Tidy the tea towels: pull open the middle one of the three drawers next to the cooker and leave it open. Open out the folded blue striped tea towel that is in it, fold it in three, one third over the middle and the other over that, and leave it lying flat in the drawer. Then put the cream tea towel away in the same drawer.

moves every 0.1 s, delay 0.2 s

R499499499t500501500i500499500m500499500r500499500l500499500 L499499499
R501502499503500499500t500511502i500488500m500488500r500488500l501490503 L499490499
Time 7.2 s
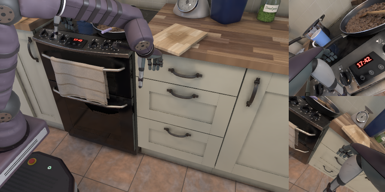C540 R503632443498600499534501594114t515476637i521609641m504609641r487610636l472611618e421541381 L397624528501600501467501405114t515524637i521391641m504391640r487390636l472389618e338545429

R505508499508500497500t500513502l501488502 L500477498
R510515497514500495500t500516501i500489500m500488500r500488500l500486501 L499462496500500499500
R513522495519500494500t500513500i500488500m500488500r500488500l500489500 L497452493500501498500
R517526494522500492500t500512500i500488500m500488500r500488500l500489500 L494455479499503495500
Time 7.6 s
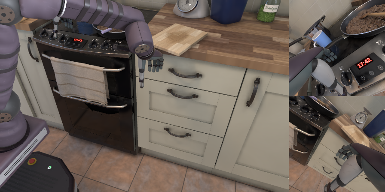C540 R505634443500600506533494594092t515490640i521597641m504597641r487597636l473597621e422541381 L397619528501600501467501405114t515524637i521391641m504391640r487390636l472389618e336544428

R519528494523500492500t500512500i500488500m500488500r500488500l500488500 L492467461499505491500
R521529493524501491500t500511500i500488500m500488500r500488500l500489500 L491483443498507487500
R522528493525501491500t500502500i500498500m500499500r500495500l500497500 L491494432497508485500
R522528493525501490500t501511500i500494499m500498499r500497500l500499500 L493503429496508483500
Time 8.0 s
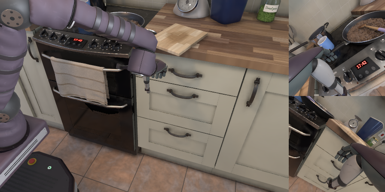C540 R510643443507596529532471590059t515506640i521580641m504580641r488581636l473581621e430545382 L396607518509600500464503407114t515524637i521391641m504391640r487390636l472389618e324539422

R522529494525501490500t500499500i500496500m500495500r500497500l500498500 L496509430495507481500
R521530495525501490500t500499500m500495500 L502514436494506479500
R519530495525501490500t500497500m500499500 L509518444493504478500
R518531496525501491500t501514498i500492498m500497499 L515523454492502477500
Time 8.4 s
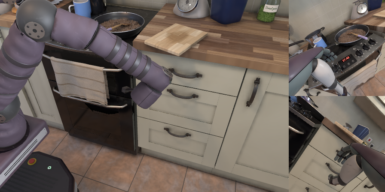C540 R517650442515586549529448581051t515510640i521575640m504576640r488577636l473579621e440551383 L396608499526596496458507410114t515524637i521391641m504391640r487390636l472389618e310535414

R518531497525500491500t499500500i500499500m500499500 L520526462491501477500
R518532498525500491500t500506500i500497500m500497500 L523528467491500477500
R518533498525500491500t499493501i500504501m500500501 L524529471490498477500
R517534499525500491500t500496500 L523529474491496478500
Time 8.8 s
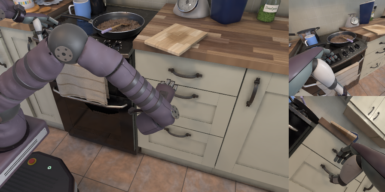C540 R523658442523568570523427564044t515514639i521571640m504574640r488576636l473578621e454566381 L402615484548587487457510410114t515524637i521391641m504391640r487390636l472389618e301534411

R517535500525500491500m500501500 L521529478491493478500
R518534504524500492500 L520530480491491479500
R520531510522500492500 L519531482491489479500
R521526520517501494500 L519531483491488480500
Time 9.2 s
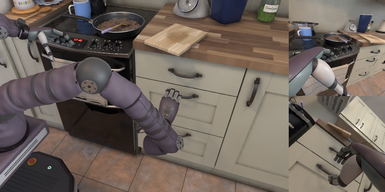C540 R530669442528542586515409540050t515510640i521574641m504574640r488576636l473578621e469594377 L412624475570569482466511407114t515524637i521391641m504391640r487390636l472389618e307534417

R519520529511501496500 L518531483491487480500
R517514535 L517531484491487481500
R515509539 L516531486491487481500
R513506537 L514529488492489483500
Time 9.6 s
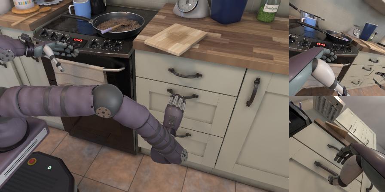C540 R537675450530528591510404526050t515510640i521574641m504574640r488576636l473578621e474612379 L419633470585551487481508402114t515524637i521391641m504391640r487390636l472389618e324538416

R511503531 L512526490493490485500e549526493
R509500526 L509518493495493489500e536520494
R508498522 L505510495e522513495
R505498517 Le510506497
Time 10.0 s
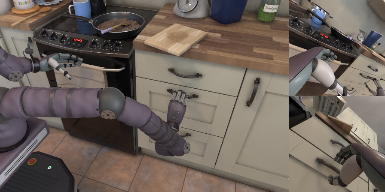C540 R541677461531527591510404525050t515510640i521574641m504574640r488576636l473578621e474618385 L424641467594535494493502400114t515524637i521391641m504391640r487390636l472389618e339546414

R503498511 L500501499
hold
hold
hold
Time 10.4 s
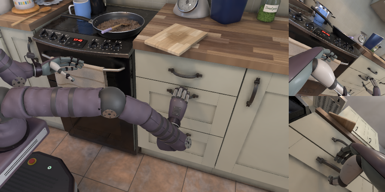C540 R543677465531527591510404525050t515510640i521574641m504574640r488576636l473578621e474619387 L425642467594533495495501400114t515524637i521391641m504391640r487390636l472389618e342547414

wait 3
R498497499 L499498499
hold
L498498499
hold
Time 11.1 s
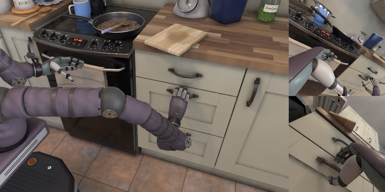C540 R543677465531527591510404525050t515510640i521574641m504574640r488576636l473578621e474619387 L425642467594533495494501400114t515524637i521391641m504391640r487390636l472389618e342547414

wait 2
R499498500t500506500i500495500m500495500r500495500l500495500
hold
R500498501t500504500i500495500m500495500r500495500l500495500
R500498500t500503500i500495500m500495500r500495500l500495500
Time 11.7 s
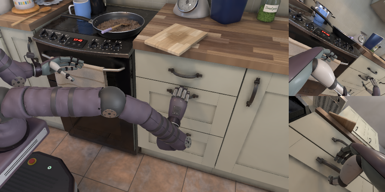C540 R542677465531527591510404525044t515513640i521571641m504571640r488573636l473575621e474619387 L425642467594533495494501400114t515524637i521391641m504391640r487390636l472389618e341547414

R497498492t500503500i500495500m500495500r500495500l500495500
R493498482t500503500i500495500m500495500r500495500l500495500
R490499472t500504500i500495500m500495500r500495500l500495500
R488499466499500500500t500504500i500495500m500495500r500495500l500495500
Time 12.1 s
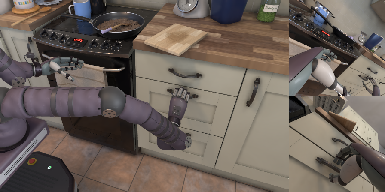C540 R542677465531527591510404525034t515516640i521565641m504566640r488567636l473569621e474619387 L425642467594533495494501400114t515524637i521391641m504391640r487390636l472389618e341547414

R485499458498501501500t500504500i500495500m500495500r500495500l500495500
R482498449497501501500t500504500i500495500m500495500r500495500l500495500
R478498441496502502500t500505500i500495500m500495500r500495500l500495500
R476498436495502502500t500505500i500495500m500495500r500495500l500494500
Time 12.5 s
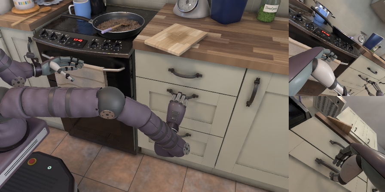C540 R539677453531528591510404526022t515522640i521558641m504558640r488559636l473562621e474613380 L425642467594533495494501400114t515524637i521391641m504391640r487390636l472389618e341547414

R474498435495502502500t500505500i500495500m500495500r500495500l500495500
R474497435495502502500t500505500i500494500m500495500r500495500l500494500
R474497435495502502500t500505500i500494500m500495500r500495500l500494500
R475497434495502502500t500505500i500495500m500495500r500495500l500495500
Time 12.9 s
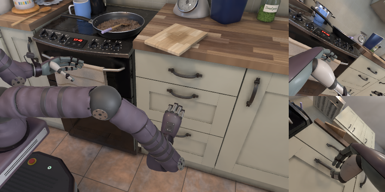C540 R533677436533533588513406531011t515527640i521552641m504553641r488554636l473556621e472607373 L425642467594533495494501400114t515524637i521391641m504391640r487390636l472389618e341547414

R476498435495502502500t500505500m500496500r500496500
R476499436495502502500t500505500e491489478
R476499436496502502500t500503500e489491474
R476500436495502502500t500509497i499495497m500498498e486491468
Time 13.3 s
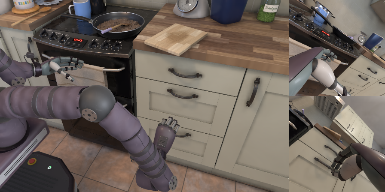C540 R525677416535539585516408535000t515533640i521546641m504546641r487547636l473549621e469600364 L424642467594533495494501400114t515524637i521391641m504391640r487390636l472389618e341547414

R476499436495502502500t502519492i498489494m500495497e482491461
R476498439495502502500t503529487i498484491m500492496e480492459
R478498447t504530486i498482490m501492496e481494464
R482498456497501501500i496483491e484497471
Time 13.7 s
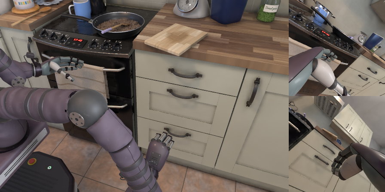C540 R518677395536544582519410540000t515538639i521546641m504544639r488546636l473549621e465597355 L425642467594533495494501400114t515524637i521391641m504391640r487390636l472389618e341547414

R486498466t504519491i496485492m501494497
R489498472499500501500t505522489i499480490m500493496
R490498476i497481490
R491498479t504520491i497483491
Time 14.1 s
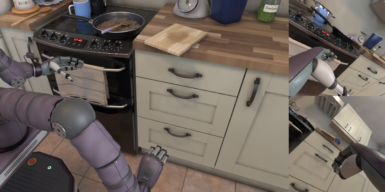C540 R512677379537548580521412543000t515546636i523546641m504544639r488546636l473549621e459595344 L424642466594533495494501400114t515524637i521391641m504391640r487390636l472389618e341547414

R493499485t505521490i499480490
R496499491t503512495i497487494m501495498
Rt502503499i497495497m501497499
R499499499t504505498i499492496m501496498
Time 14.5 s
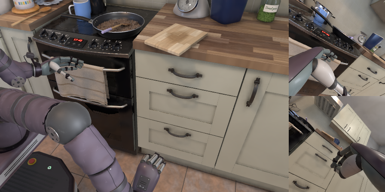C540 R510677373536548580521412543000t513549635i521543640m503545640r488546636l473549621e458596342 L424642466594533495494501400114t515524637i521391641m504391640r487390636l472389618e341547414

Rm501496498
Rt504510496i498490495m501494497
Rm501495497
Rt503508496i498491495
R500499501t503505498i498493496m501496498
Rt503506497i497492496m501495498
Rt503509496i497490495m501494497
Rt503510496
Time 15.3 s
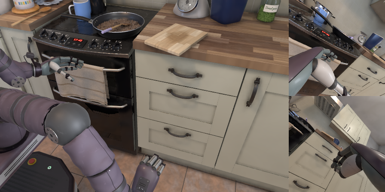C540 R510677372536548580521412543000t514549635i522543640m503545640r488546636l473549621e458596342 L424642466594533495494501400114t515524637i521391641m504391640r487390636l472389618e341547414

hold
Rt503508496i498491495m501495497
Rt503504498i498492496m501495498
Rt503505498
Rt503509496i497490495m501494497
Rt503508497i497491496m501495497
hold
Rt503507497
Rt503503498i499493496m501495497
hold
Rt503507497i498491495
Rt504515493i497487493m501492496
Rt504516493
Rt504512494i498488494m501493496
Rt504507497i499491496m501494497
Rt503504498i498492496m501495497
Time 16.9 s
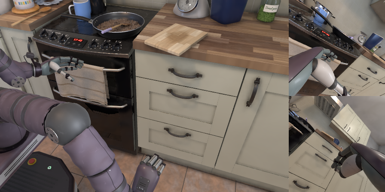C540 R510677372536548580521412543000t513550635i521543639m503545640r488546636l473549621e458596342 L424642466594533495494501400114t515524637i521391641m504391640r487390636l472389618e341547414

Rt503503499i498493497m501496498
Rt503504498m501495497
Rt503506497i498491496
Rt503504498i498493496
Rt503506497i497492495
Rt503508497i497491495m501494497
Rt504513494i497488494m501493496
Rt505514494m502492496
